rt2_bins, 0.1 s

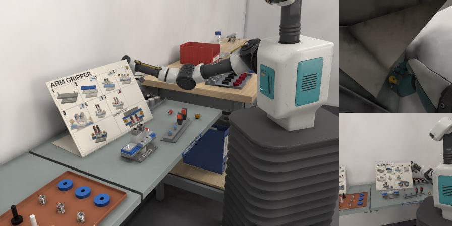R 593 -532 20, 24 -2 -97, 69 71 15, 16, tips 15 33 123, 24 65 125, 6 63 124, -10 41 58, -22 41 52. Base. Camera 683 836 591, -25 -88 -41, -96 28 -1

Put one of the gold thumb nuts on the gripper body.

0 128 128 130 128 128 128 251 128 127 128 128 128 128 128 128 128 128 128 128 128 128 128 128 128 128
